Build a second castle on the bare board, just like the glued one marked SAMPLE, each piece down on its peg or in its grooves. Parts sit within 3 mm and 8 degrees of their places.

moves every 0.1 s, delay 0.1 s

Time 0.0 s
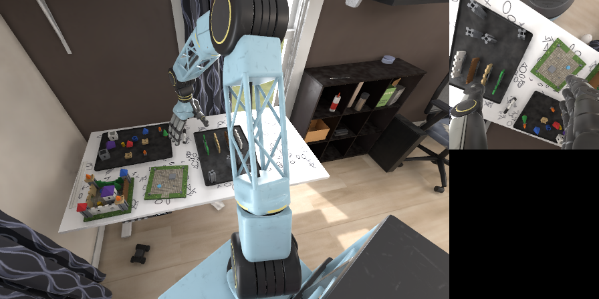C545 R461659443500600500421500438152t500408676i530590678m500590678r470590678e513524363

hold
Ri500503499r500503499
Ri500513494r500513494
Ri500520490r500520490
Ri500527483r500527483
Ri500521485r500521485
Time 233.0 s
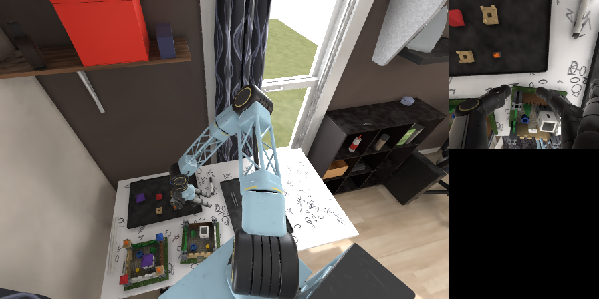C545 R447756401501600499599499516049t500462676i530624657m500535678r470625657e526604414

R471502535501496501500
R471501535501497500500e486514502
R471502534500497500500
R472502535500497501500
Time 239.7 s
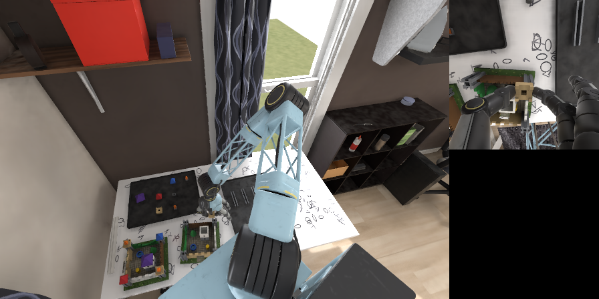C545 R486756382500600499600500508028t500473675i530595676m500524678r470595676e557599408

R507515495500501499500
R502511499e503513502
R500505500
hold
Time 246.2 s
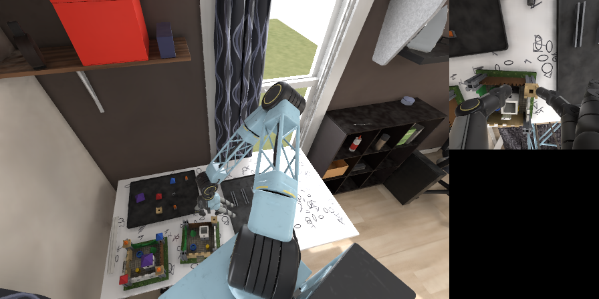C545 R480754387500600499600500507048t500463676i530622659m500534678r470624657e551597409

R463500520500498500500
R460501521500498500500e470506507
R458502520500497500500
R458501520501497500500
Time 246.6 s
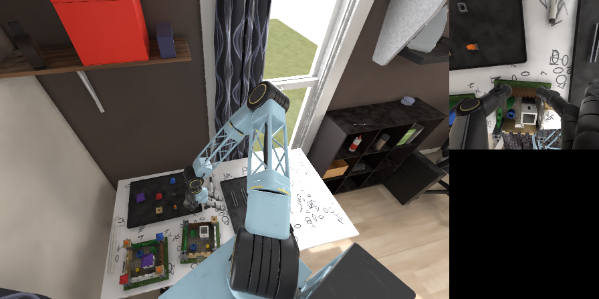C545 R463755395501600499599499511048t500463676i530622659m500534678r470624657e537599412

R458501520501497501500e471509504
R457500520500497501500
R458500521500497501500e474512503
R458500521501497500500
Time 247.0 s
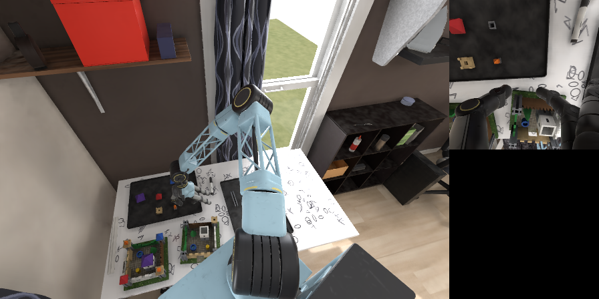C545 R444756404501600499599500516048t500463676i530622659m500534678r470624657e524604414

R458501520501497500500
R458501520501497501500
R458502521500497501500e475518500
R458502521500497501500
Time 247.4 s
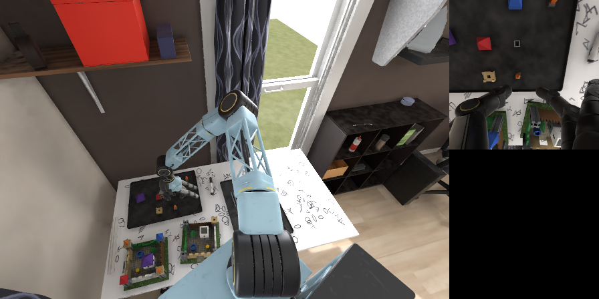C545 R426756413501600499598500520048t500463676i530622659m500534678r470624657e512610414

R459502521501497500500
R458501520501497500500
R458504520501498501500
R460508519501498501500
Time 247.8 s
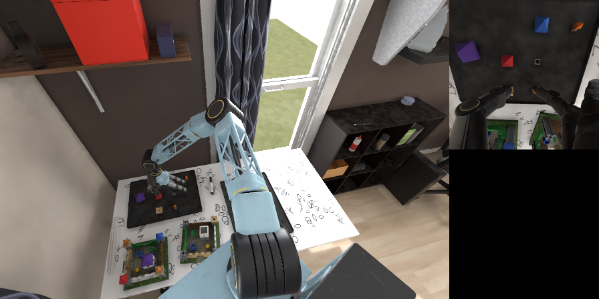C545 R408757422501600499597500524048t500463676i530622659m500534678r470624657e499618413

R468516516
R478525511
R489527506
R496524502
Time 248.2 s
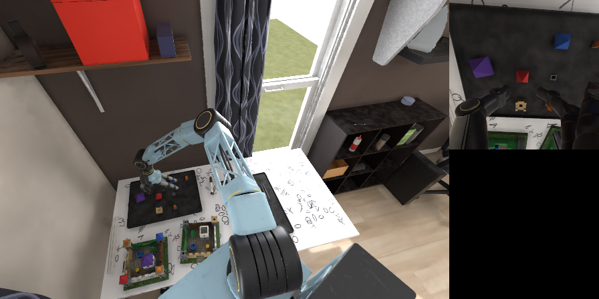C545 R397766427501600499597500525048t500463676i530622659m500534678r470624657e489629410

R500518500
R500513499
hold
R500501500
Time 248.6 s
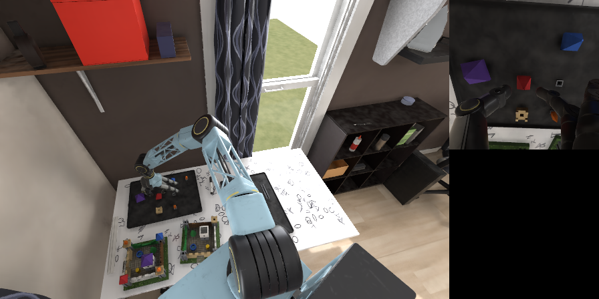C545 R397772427500600500597500525048t500463676i530622659m500534678r470624657e488633410

hold
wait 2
R500503500t500501500
R500507500i500502498m500499500
R500512500t500503499m500496499r500499501
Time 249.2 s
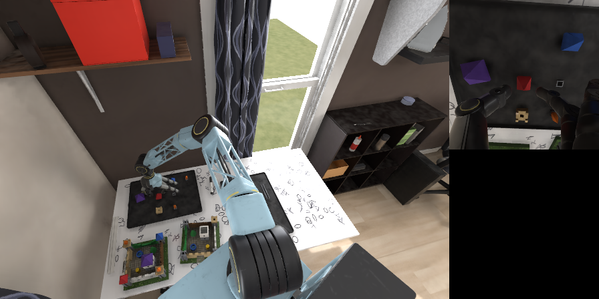C545 R397772427500600500597500525047t500464676i530622659m500534678r470624657e487634410

R500515500t500501500m500499500r500501500
R500515501t500503499i500502498m500496499r500499501
R500513501t500500501i500504496m500501501r500501500
R501511500
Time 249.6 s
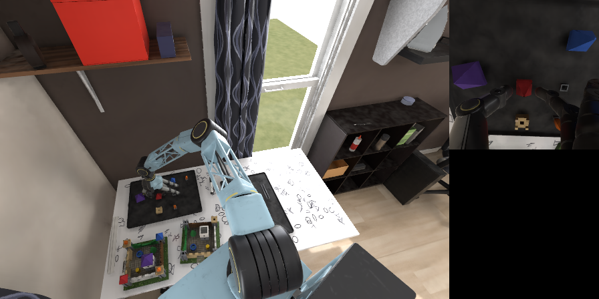C545 R397778427500600500597500525042t500466675i530621660m500531677r470624657e486639409

R501508500
Ri500503497
hold
hold
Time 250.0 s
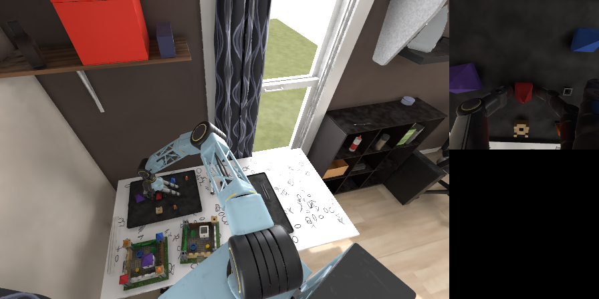C545 R397781427500600500597500525045t500465676i530620661m500533678r470625657e486640408

Rt500501500i500504496m500498500
Rt500506499i500503497m500491498r500497502
Rt500512497i500499500m500483495r500493506
Rt500515496i500496503m500480494r500493506
Rt500511497i500493505m500487496r500492506
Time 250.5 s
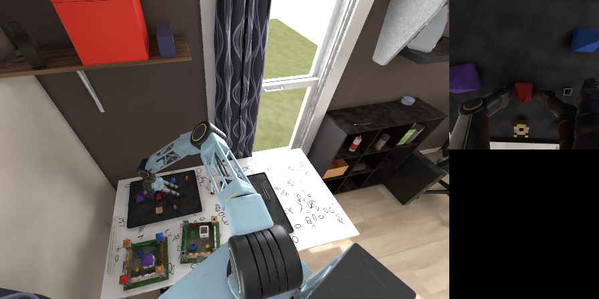C545 R397781427500600500597500525029t500471675i530615665m500524676r470619661e486640408

Rt500512497i500495503m500484495r500492506
Rt500511497i500498501r500492506
Rt500512497i500501499m500483495r500492505
Rr500492505
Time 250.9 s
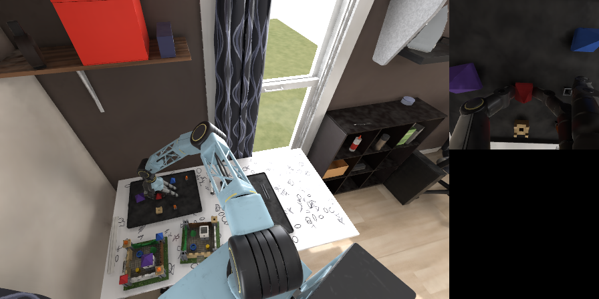C545 R397781427500600500597500525028t500472675i530604673m500524676r470610669e486640408

Ri500504497r500492505
Rm500482494r500492505
R500498500i500505497r500493504e502501500
R500491500e502494500
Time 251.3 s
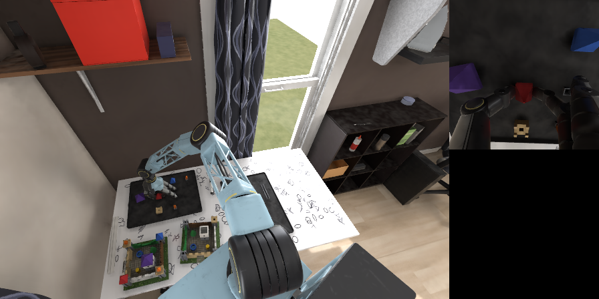C545 R397781427500600500597500525028t500472675i530603674m500524677r470600674e486641408

R500483500e500484500
R500477499e500477500
R500474499e501475501
R500477500e500478500
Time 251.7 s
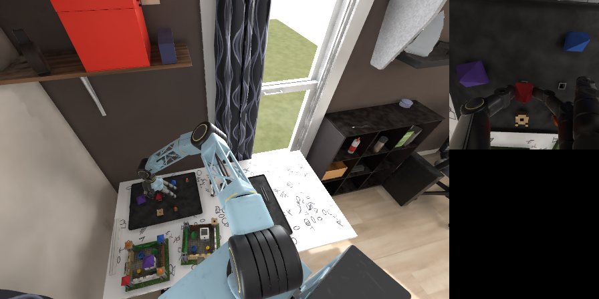C545 R397780427500600500597500525028t500472675i530608671m500524677r470598675e486640409

R500482501e499482499
R500488501e499487499
hold
hold
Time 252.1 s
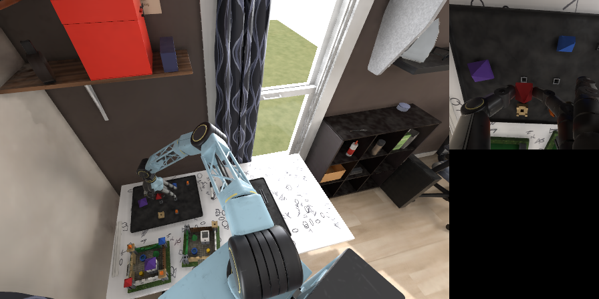C545 R397781427500600500597500525028t500472675i530608671m500524677r470598675e486641408

hold
hold
hold
R500494499
R502489498
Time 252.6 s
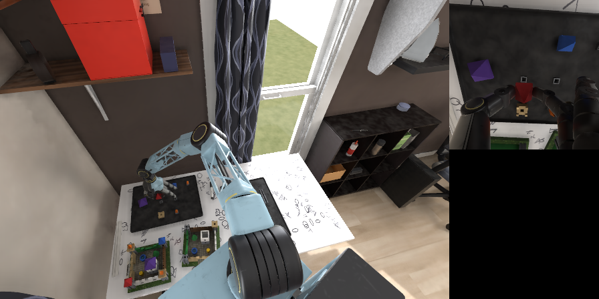C545 R397781427500600500597500525028t500472675i530608671m500524677r470598675e486640409

R508486494
R516486489
R524489482
R531491478499501500500
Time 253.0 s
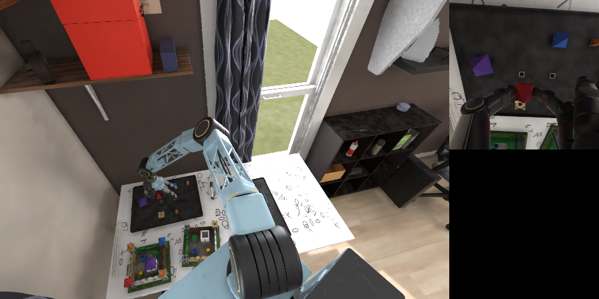C545 R402775424500600500597500525028t500472675i530608671m500524677r470598675e492632411

R536492474499502500500
R537492473
R537492472500502499500
R538492471
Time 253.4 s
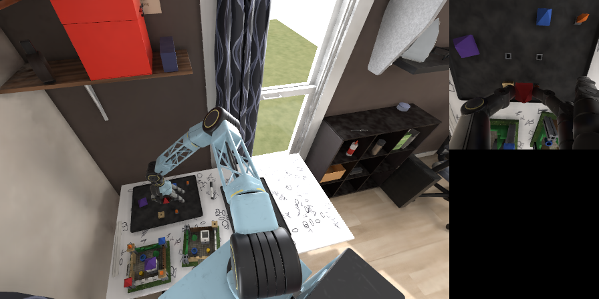C545 R417772412500600500597500523028t500472675i530608671m500524677r470598675e502622413

R538492471499502499500e524483503
R538492472499503499500
R538493471499503499500
R537493470499502499500
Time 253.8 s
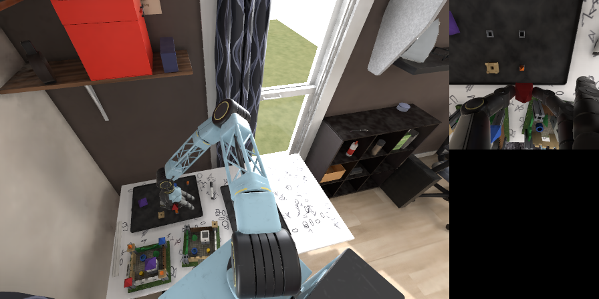C545 R435769398500600500598500519028t500472675i530608671m500524677r470598675e512614414

R536495468499502499500e521491501
R535497467499502499500
R533499465499503500500
R532500464500503500500e519503500
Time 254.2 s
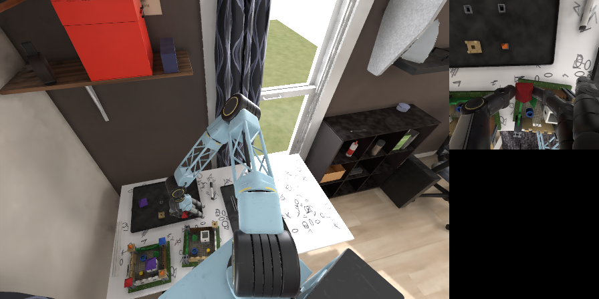C545 R449768386501600500599499516028t500472675i530608671m500524677r470598675e520612415

R532499464500502499500
R533499465499502499500e522508500
R532498465499502499500
R533499464500502499500
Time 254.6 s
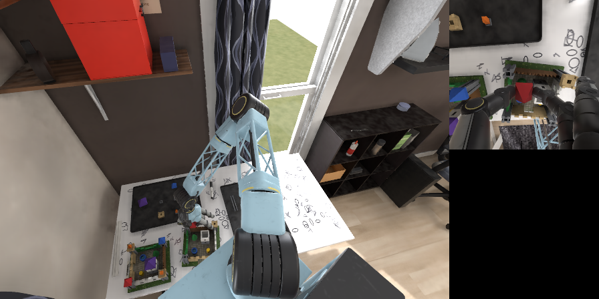C545 R463766371501600500599499512028t500472675i530608671m500524677r470598675e530614415

R533499465500502499500e525516499
R533500465500502500500
R533500464499502500500
R533500465
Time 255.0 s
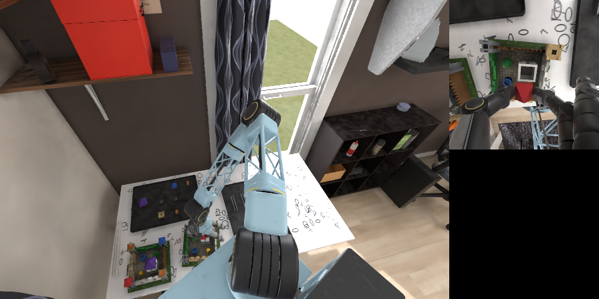C545 R477766355501600500600499509028t500472675i530608670m500524677r470598675e541621414

R529503467500501499500
R526507472e520527496
R518513480
R510518489
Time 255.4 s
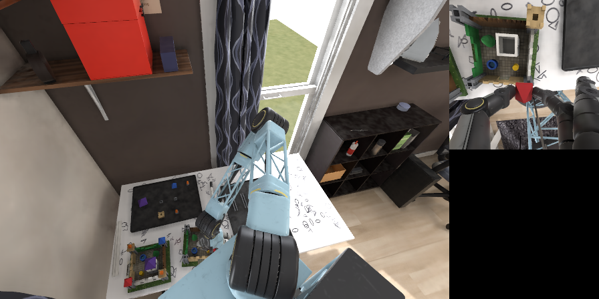C545 R490769342502600500600499508028t500472675i530608670m500524677r470598675e550632413

R504518495
R501512499
R500506500
hold
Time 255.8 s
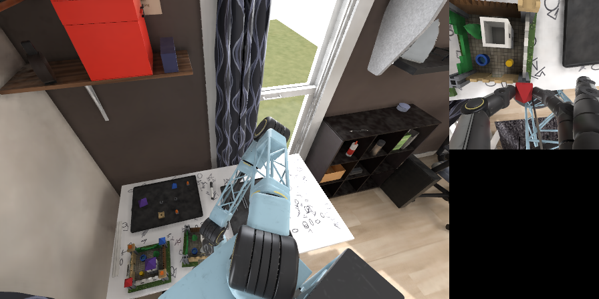C545 R491776341502600500600498508028t500472675i530608670m500524677r470598675e550638412

hold
hold
hold
R500500500
R500501499
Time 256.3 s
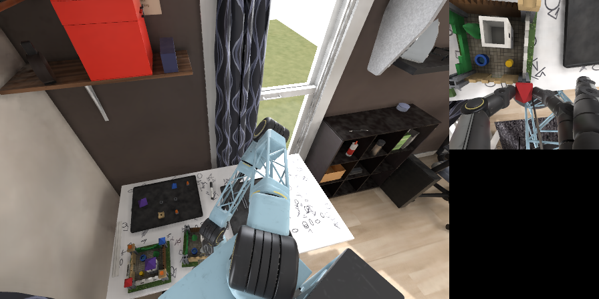C545 R491776341502600500600498508028t500472675i530608670m500524677r470598675e550638412

R500502499
R500502500
R500503500
R500504500
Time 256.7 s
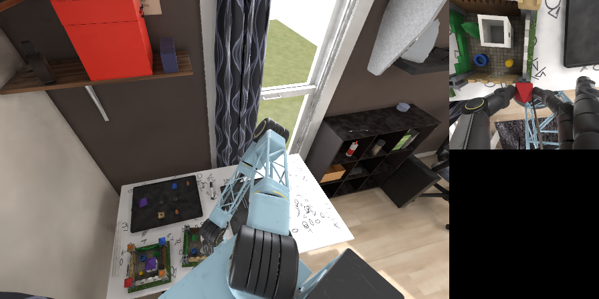C545 R491777340502600500600498508028t500472675i530608670m500524677r470598675e550639412

R500505500
R500504500
R500503500
R500503500
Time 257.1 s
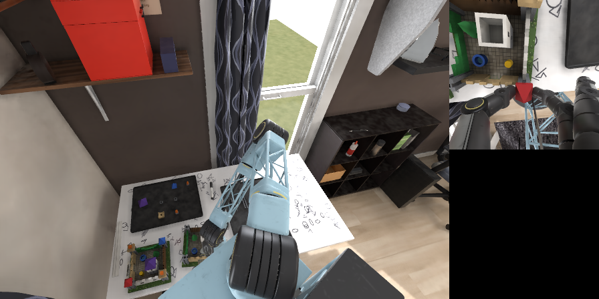C545 R491779341502600500600498508028t500472675i530608670m500524677r470598675e549640412

hold
R500502500
hold
R500501499
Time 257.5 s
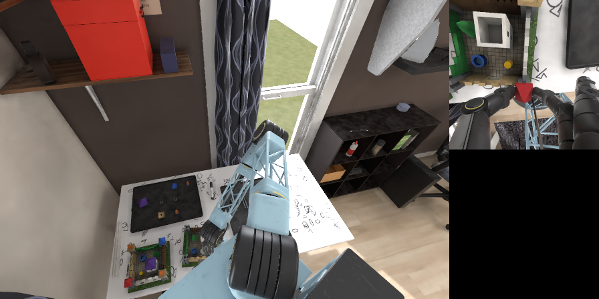C545 R491780341502600500600498508028t500472675i530608670m500524677r470598675e549641412

R500501499
R500502500
hold
R500500500
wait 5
Rt500510497m500483494r500499500
Rt500504499m500492498
Rt500499500m500500501r500501500
Rm500501500r500501500
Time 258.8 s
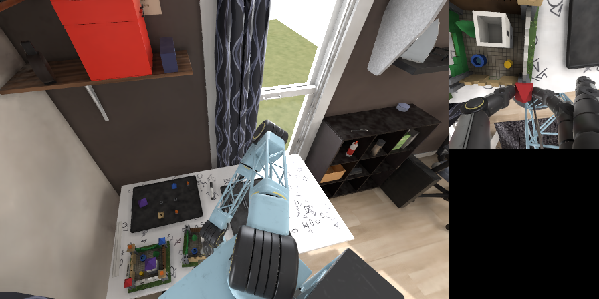C545 R491780340502600500600498508033t500470675i530608670m500526677r470598675e549641412

hold
Rt500499500m500501499
Rt500498500m500501500
Rt500494500i500503498m500506500r500505497
Rt500492500i500508494m500508501r500514491
Rt500494500i500511492r500516490
Ri500510492r500516489
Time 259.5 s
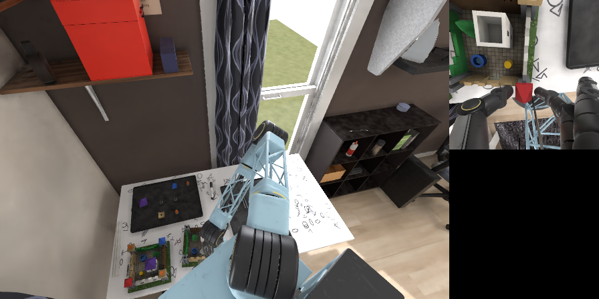C545 R491780340502600500600498508046t500464676i530613667m500533678r470610668e549641412

Ri500506495r500513490
Ri500505496m500501500r500509492
R500496500i500505496r500506495
R500491500
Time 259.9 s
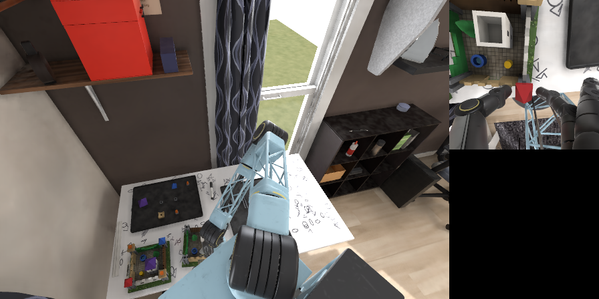C545 R491779340502600500600498508048t500463676i530618663m500534678r470623658e549641412

R499484500i500505495
R499478500i500505496
R499477500i500505496
R500480499
